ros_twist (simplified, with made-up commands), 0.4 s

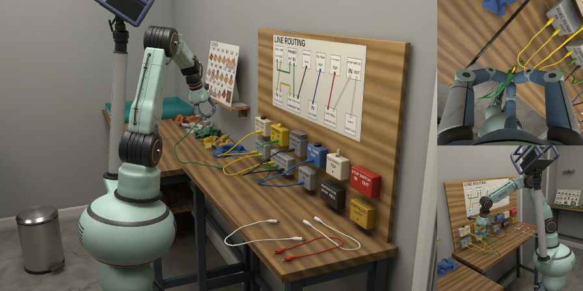R 341 387 225, 28 8 -96, 28 -96 0, 11, tips 0 -15 131, 10 8 131, -10 8 131. Base. Camera -290 -1508 714, 33 90 -29, 94 -35 -2

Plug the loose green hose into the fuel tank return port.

twist: {linear: {x: -0.003, y: -0.062, z: 0.162}, angular: {x: 0.07, y: -0.28, z: 0.05}}
gripper: {position: 0.000}
thumb: {thumb_x: 0.000, thumb_y: 0.000, thumb_z: 0.000}
index: {index_x: 0.000, index_y: 0.000, index_z: 0.000}
middle: {middle_x: 0.000, middle_y: 0.000, middle_z: 0.000}
cmd_vel: {linear: {x: 0.000, y: 0.000}, angular: {z: 0.000}}
